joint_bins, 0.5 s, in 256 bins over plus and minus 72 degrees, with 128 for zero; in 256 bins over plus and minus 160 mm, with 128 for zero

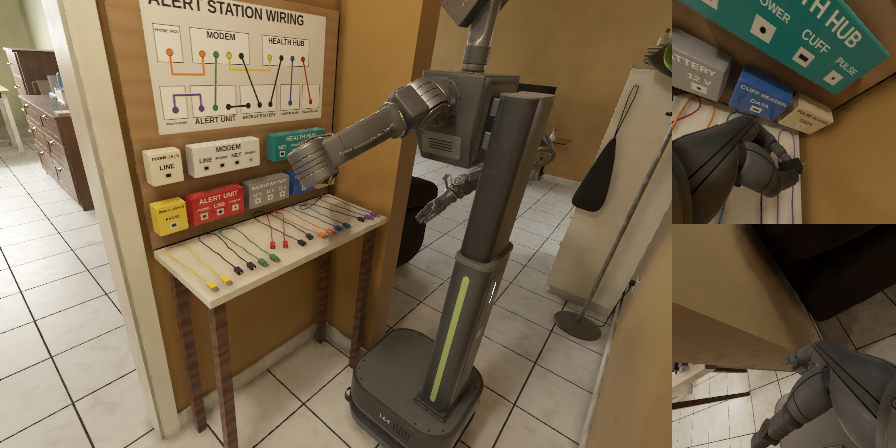R joints -50 42 0 109 97 -33 26, 209 -223 818, -3 94 -33, 70 -21 -68, 81, tips 13 -10 103, 18 89 104, 3 89 105, -11 90 102, -24 88 86. L joints 36 61 -66 118 60 -24 100, 445 92 991, -7 -94 -34, -86 -11 49, 4, tips 13 -28 104, 13 -51 105, 5 -38 52, -9 -35 47, -18 -35 43. Torso joints 830. Base. Camera -367 1015 1386, 58 -68 -44, -74 -67 7

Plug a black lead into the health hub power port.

128 128 128 128 128 128 128 255 128 128 128 128 128 128 128 128 128 128 128 128 128 128 128 122 137 149 136 139 108 194 0 128 128 128 128 128 128 128 128 128 128 128 128 128 128 128 128 128 128 128
